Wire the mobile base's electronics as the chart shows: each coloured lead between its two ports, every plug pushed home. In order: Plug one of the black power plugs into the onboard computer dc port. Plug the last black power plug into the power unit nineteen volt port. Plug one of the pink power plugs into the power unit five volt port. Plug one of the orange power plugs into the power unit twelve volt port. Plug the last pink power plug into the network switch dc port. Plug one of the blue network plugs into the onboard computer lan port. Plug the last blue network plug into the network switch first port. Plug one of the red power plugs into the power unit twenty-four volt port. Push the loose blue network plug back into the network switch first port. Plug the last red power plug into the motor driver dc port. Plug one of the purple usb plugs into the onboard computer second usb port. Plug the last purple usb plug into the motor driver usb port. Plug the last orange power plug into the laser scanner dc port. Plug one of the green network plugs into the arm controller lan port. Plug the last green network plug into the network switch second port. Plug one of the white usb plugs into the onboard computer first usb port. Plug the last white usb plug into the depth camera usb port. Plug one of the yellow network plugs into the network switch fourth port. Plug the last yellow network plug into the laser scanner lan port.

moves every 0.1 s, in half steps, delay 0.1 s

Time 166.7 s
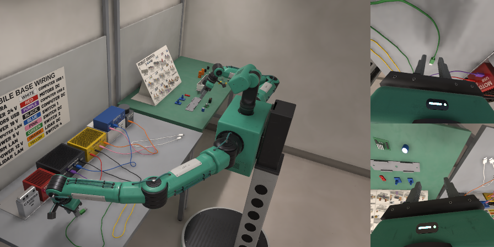C532 R549753746459591503493500400060e662721748 L405780500512596526408500540031e490721478

L514500527
L506500508
L503498501500500500497
hold
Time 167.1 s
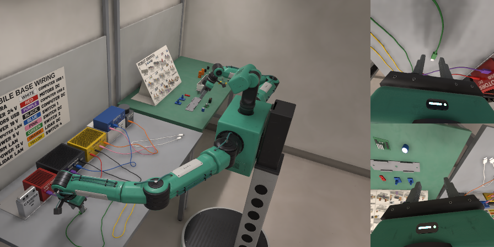C532 R549753746459591503493500400060e662721748 L407780505512596527408501539036e493720476

hold
L502498499
hold
hold
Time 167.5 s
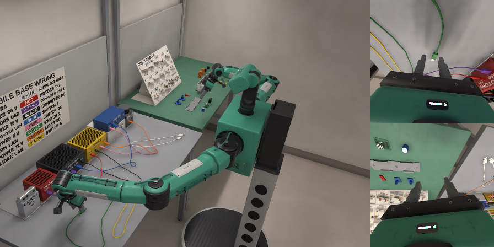C532 R549753746459591503493500400060e662721748 L407780505512596527408501539033e493720476

hold
hold
L503500501503502501503
L499506509506506499500
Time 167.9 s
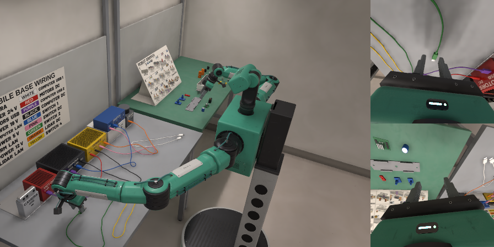C532 R549753746459591503493500400060e662721748 L407780505512596527408500539033e493720476

L497512514511510495493
L497516523514512492500
L498522525515514494500
L502532525511510495500
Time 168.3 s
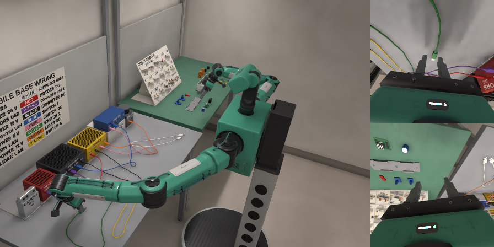C532 R549753746459591503493500400060e662721748 L406783508518593534411500545029e490722479

L507540521506506498500
L508536514
L508526509
L507512506
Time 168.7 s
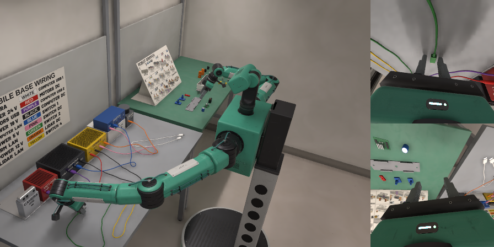C532 R549753746459591503493500400060e662721748 L407791512520591536413500549029e487726482

hold
hold
L502498499500500500471
hold
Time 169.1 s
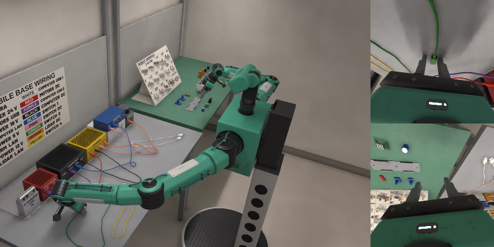C532 R549753746459591503493500400060e662721748 L408792513520591536413500549029e488726481

hold
hold
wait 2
L506476499
L515454500500496500500
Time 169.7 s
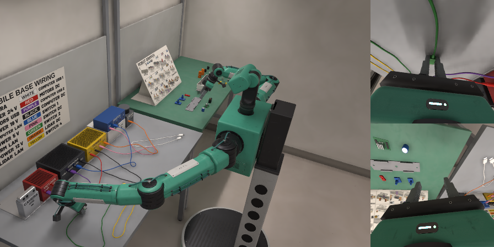C532 R549753746459591503493500400060e662721748 L408792513520591536413500549014e488726482

L545444498500488500500
L579452496500482500500e572474423
L601458496502476499500
L606462498504474498500
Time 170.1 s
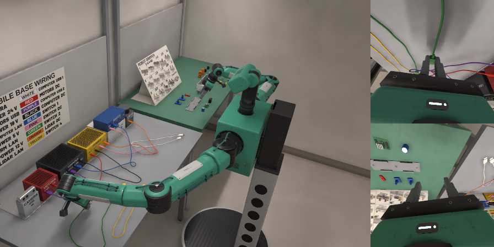C532 R548753746459591503493500400060e662721748 L416783513517591537409500542014e497722471

L607462506502472499500
L606464519502472499500
L603466541501470497500
L593468560501470497500
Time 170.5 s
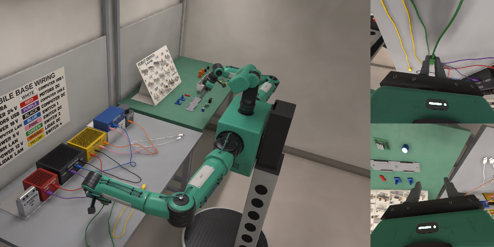C532 R549753746459591503493500400060e662721748 L438776514509591540403499524014e519720456

L579472577502472499500
L567476589502472499500
L557480597502472499500
L553482601502474499500
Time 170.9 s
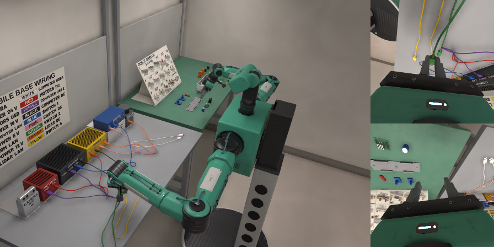C532 R549753746459591503493500400060e662721748 L454770529500591542400499502014e529720452

L551482604502474499500
L547482604502474499500
L538482608502474499500
L528486610502472499500
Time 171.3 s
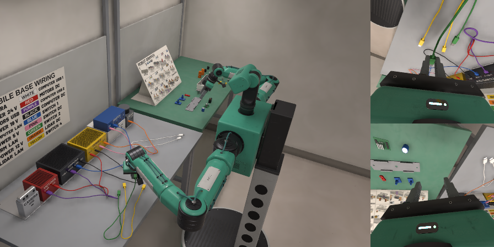C532 R549753746459591503493500400060e662721748 L464766551492591541402500483014e524719454

Re499500503 L515488611502472499500e407494553
L503490612503472501500e399488570
L490492613501474502500e392486583
L481496613500474500500
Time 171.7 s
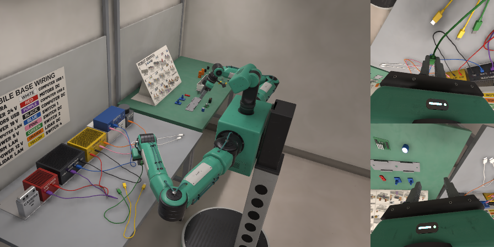C532 R549753746459591503493500400060e662721748 L467764575484590540407500463014e505718465

L474496611502474499500
L473496610503474501500
L474498607501476502500
L473496610501476502500
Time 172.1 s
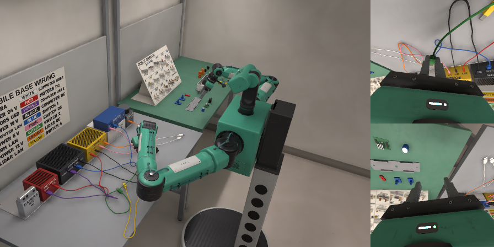C532 R548753746459591503493500400060e662722748 L462764598477590536415500447014e484717486

L473496610503474501500e439488622
L473494610503474501500
L473494610501474502500
L475498609500474500500
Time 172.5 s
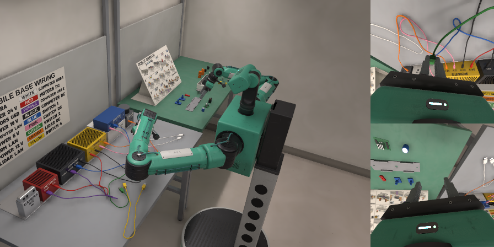C532 R549753746459591503493500400060e662722748 L456763622471590532426500432014e470715511

L474504607500474500500
L473510605501476502500
L476524600501474502500e492510619
L477538597503474501500e500516616
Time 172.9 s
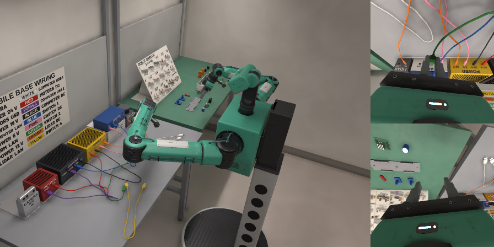C532 R549753746459591503493500400060e662722748 L450764645465590525440500420014e465715538

L476550595503474501500e507520612
L473556590501476502500
L465550572501482502500
L458544549501490502500
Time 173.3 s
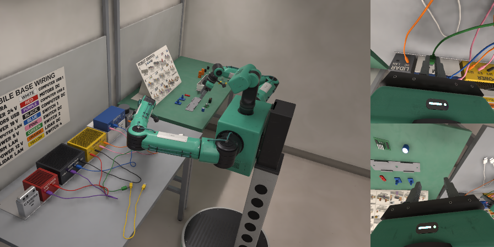C532 R549753746459591503493500400060e662722748 L445774666461590519456500410014e466719563

L457536527
L464526513502498499500
L479514502
hold
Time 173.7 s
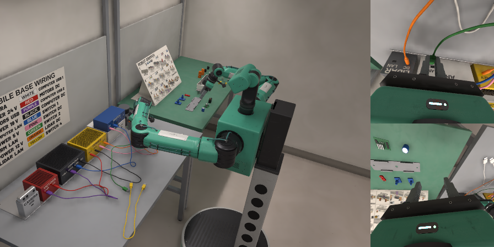C532 R549753746459591503493500400060e662722748 L437782674460590517461500408014e468724572

hold
hold
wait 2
L500498496
L499498494
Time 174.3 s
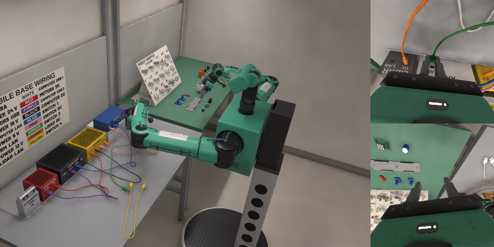C532 R549753746459591503493500400060e662722748 L436783674460590517461500408014e468724572

hold
hold
hold
L491498499501500502500
L480498500
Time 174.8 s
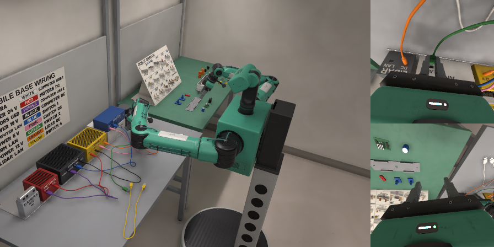C532 R549753746459591503493500400060e662722748 L436783674460590517461500408014e468725572

L478500501
L481498502
L485498505501500502500
L483498505
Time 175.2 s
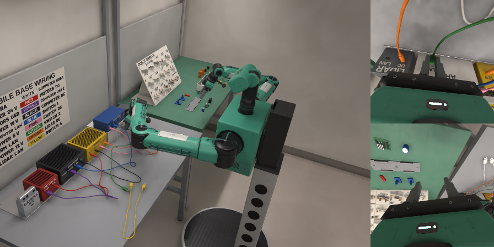C532 R549753746459591503493500400060e662722748 L432783675459590518461500408014e468725573

L482496508502500504500
L481496506
L483496505
hold
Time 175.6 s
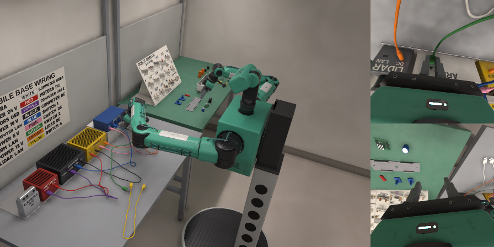C532 R549753746459591503493500400060e662722748 L429783676459590517461500408014e469726575

hold
L496498500e499494503
L503498497501500502500
L505498496
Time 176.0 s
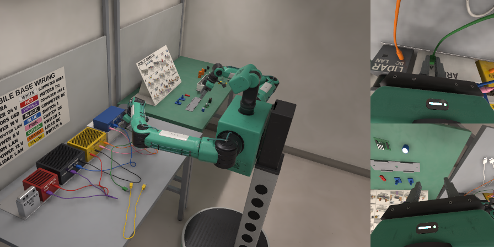C532 R549753746459591503493500400060e662722748 L429783676459590517461500408014e469725575

hold
hold
L503496497502502499514
L503496497502500499503
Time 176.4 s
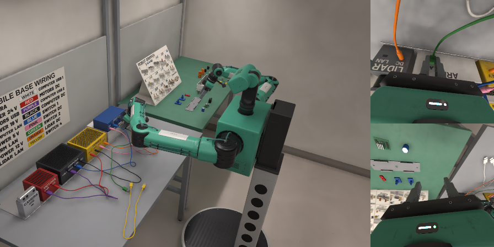C532 R549753746459591503493500400060e662722748 L429783676459589517461500408014e468724575

L503496497500500500500
L503494497500500500494
L507488495
L518472490
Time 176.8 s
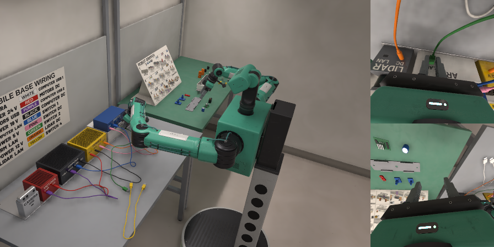C532 R549753746459591503493500400060e662722748 L430783675459590517461500408018e468724574

L531456482500500500505
L550444470500502500500
L564438457500504500509e489464455
L566438441500506500500e488462442
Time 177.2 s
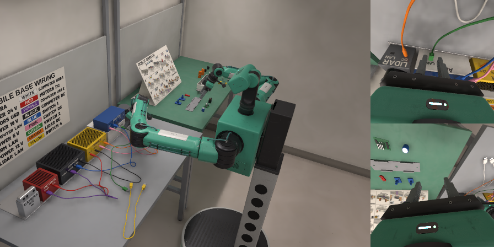C532 R549753746459591503493500400060e662722748 L438773671459589518460500408035e466718566

L562442426499508498500e489464429
L542462406498508496500
L521480393499508498500
L507494386499508498500
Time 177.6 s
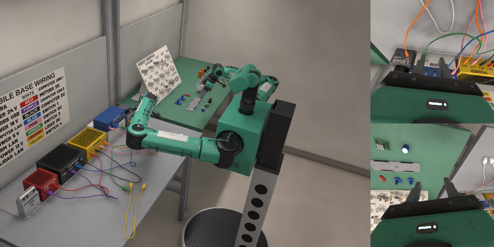C532 R549753746459591503493500400060e662722748 L448763658460590520455500410036e465713553

L502498384499508498504e505502385
L501498382498508496500e513498383
L501498382497508499497
L501500382497508499500
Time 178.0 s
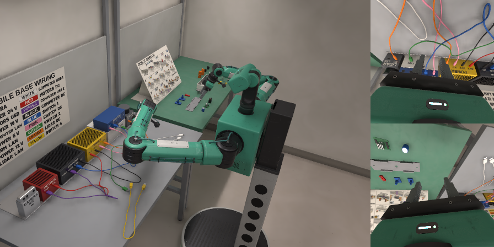C532 R549753746459591503493500400060e662722748 L449763634462590522450500413040e466713529

L499500383499508498500
L500500380499508498500
L503500381499506498500e553500386
L502500384499506498500
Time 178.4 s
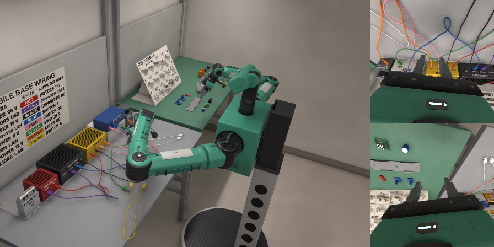C532 R549753746459591503493500400060e662722748 L449763610464590524445500416037e474715504

L501500386499508498500
L500498384499508498500
L502498384497508499500
L504498383497508499500
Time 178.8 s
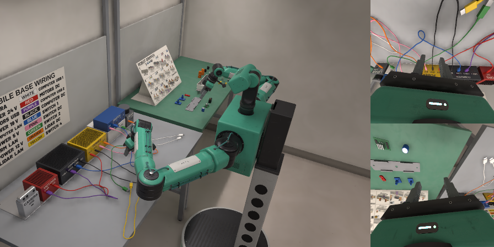C532 R549753746459591503493500400060e662722748 L450763586466591526441500420037e488717481

L504500383499508498500
L503504385500506500500
L504512387500508500500
L505524395499508498500
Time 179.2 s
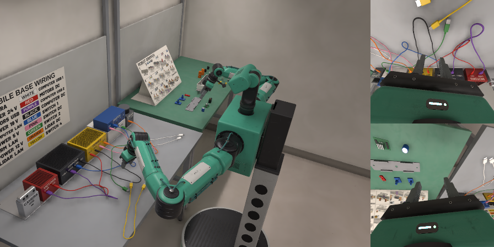C532 R549753746459591503493500400060e662722748 L450763561468591527436500423037e508719463

L506532404497506499500
L506528428498504501500
L505520452500504500500
L503510477
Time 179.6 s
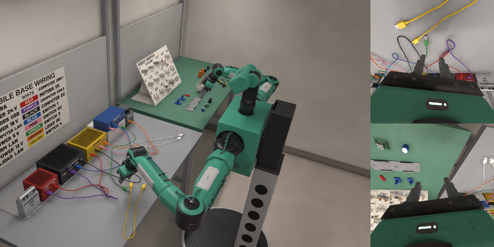C532 R549753746459591503493500400060e662722748 L451769542469591528432500426037e525720453

L501504493
hold
hold
hold
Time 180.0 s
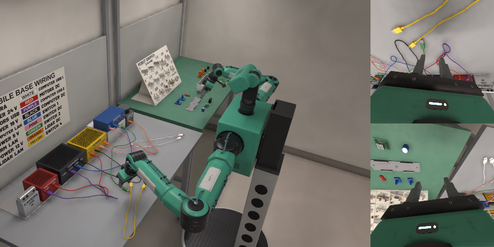C532 R549753746459591503493500400060e662722748 L451770539470591528432500427037e528720452

hold
L503498501
L503498503
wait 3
B500504500
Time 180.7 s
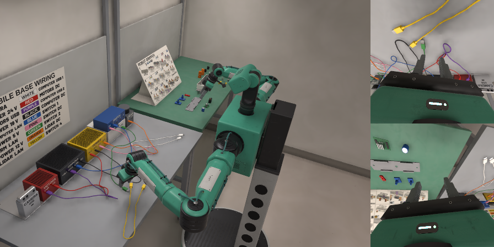C532 R549753746459591503493500400060e662722748 L452770539470591528432500427037e528720452

B500515500
B500528500
B500532500
B500523500
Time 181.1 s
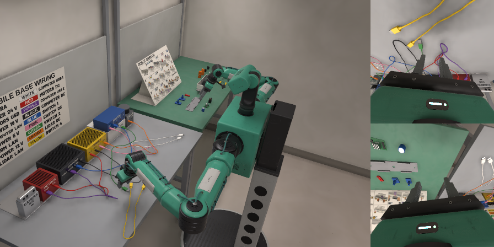C532 R547753742459591502493499400060e660722743 L450770535470591528432500427037e525720447

hold
hold
hold
hold
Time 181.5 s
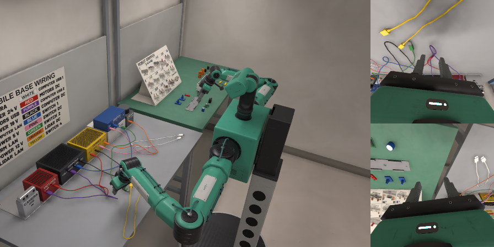C532 R544753735459591503493500400060e658722737 L447770528470591528432500427037e523720442

hold
hold
hold
hold
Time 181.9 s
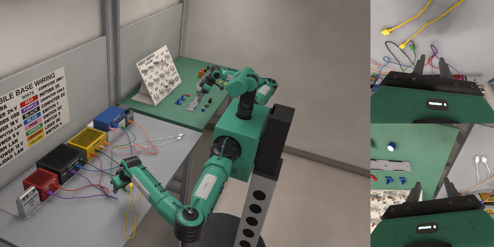C532 R544753735459591503493500400060e658722737 L447770528470591528432500427037e523720442

hold
hold
L502500504500514500500
L503502512500530500500
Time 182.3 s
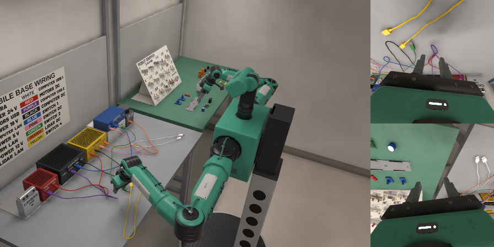C532 R544753735459591503493500400060e658722737 L447770529470591528432500427037e523720442

L503506518497548499500
L503508523497560499500
L505508526497568499500
L505506526497570499500
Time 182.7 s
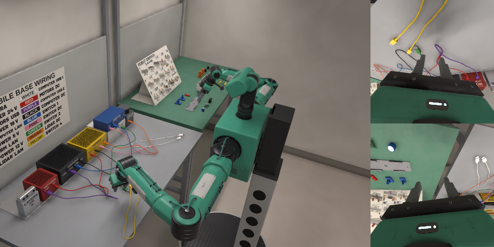C532 R544753735459591503493500400060e658722737 L448772532481592535412500452037e519720443

L504506524497570499500
L503508523498568501500
L503508523498570501500
L502508521496570502500
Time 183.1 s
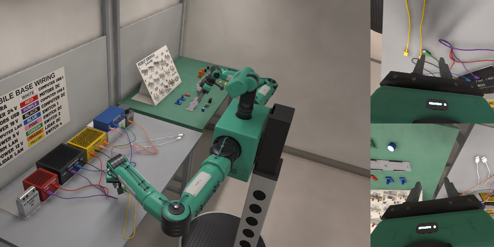C532 R544753735459591503493500400060e658722737 L448773538500593538400500501037e510720448

L502508521496570502500e445502535
L503508518496570502500e447500538
L503508518496570502500e449502539
L503510518499570503500e450502541
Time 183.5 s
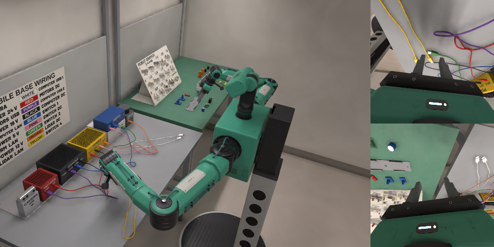C532 R544753735459591503493500400060e658722737 L448775542518593531413500550037e500721455

L501508517499570503500
L501508517499570503500
L499508518499570503500
L499508518499568503500
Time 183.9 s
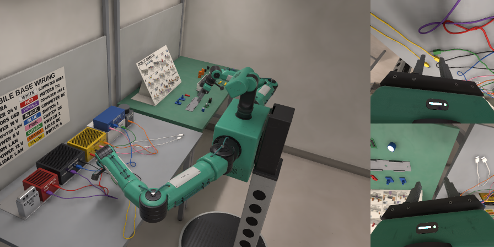C532 R544753735459591503493500400060e658722737 L448778546529594517449500586037e490722463

L501506517500568504500
L501506517500570504500e465498541
L501506517500570504500e466494543
L501504517500570504500
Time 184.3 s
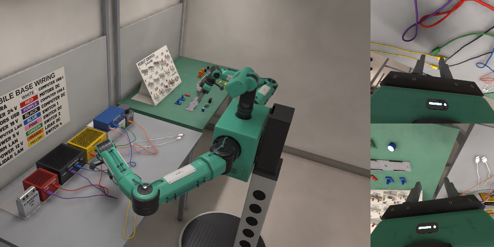C532 R544753735459591503493500400060e658722737 L448780550532595501497499600037e482723472

L502504514499564503500
L501504513501558502500
L502504510501544502500
L502502506501528502500
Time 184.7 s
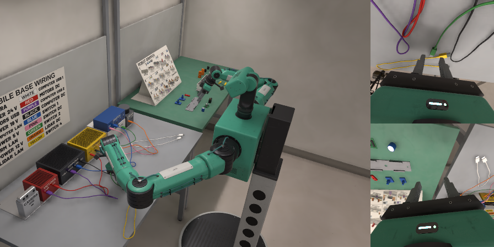C532 R544753735459591503493500400060e658722737 L448781553527595487543500590037e477723479

L502500504501514502500
hold
hold
hold
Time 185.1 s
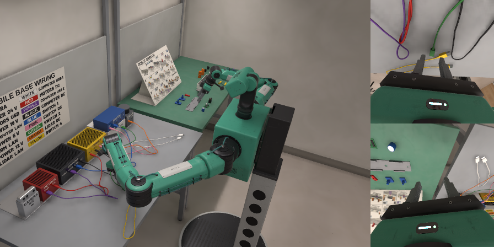C532 R544753735459591503493500400060e658722737 L448781554524596484555500583037e476723480

hold
hold
L500500496
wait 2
L502498499
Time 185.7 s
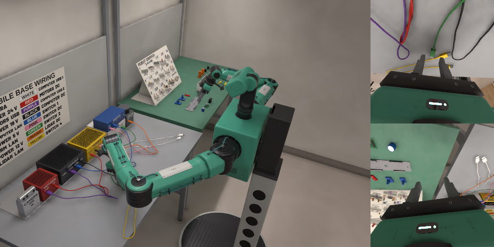C532 R544753735459591503493500400060e658722737 L448781554524596484555500584037e476723480

hold
R499498494500498500503 L502498499500498500503
R487500475500488500500 L502494495500486500500
R475502452500474500494 L502490490499470498510
R457506421501458497500 L500484485499452498500e513490479
R445510397501446497493 L501478482499440498507
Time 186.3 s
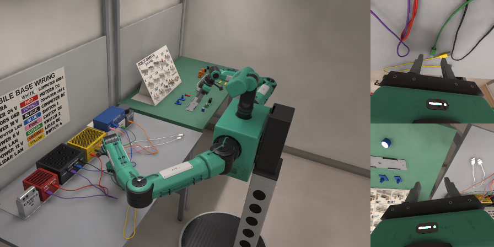C532 R541753731459591499502500400062e655721739 L448780553526595486546500589047e477723479

R437512385501440497500 L500476480501432497500
R436512382501438497500 L501476482501430497505
R437512384501438497500e375480532 L503476481500430496500
R438512387501438497496e370478526 L503474481500432496500
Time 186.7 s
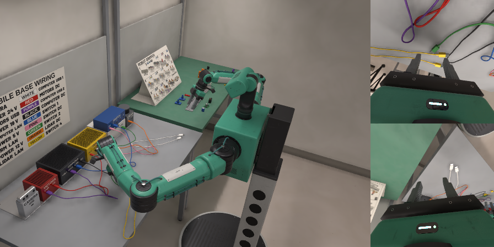C532 R529756708465592484542500409055e635718746 L448776550531595500500500600059e482722472

R440512386501438497500 L502474480501430497500
R439512385502438499500 L502476480501430497500
R440512386500440500500 L503476481501432497500e539492459
R438514387500438500496 L503476481501430497504e541492458
